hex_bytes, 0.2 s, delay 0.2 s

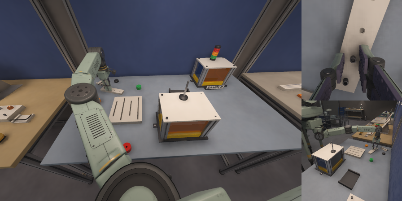R -318 465 616, 0 100 0, 1 0 -100, 22. Base. Camera 501, 0 70 71, 100 0 0

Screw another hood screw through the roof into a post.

800800800800800800F0C800800800
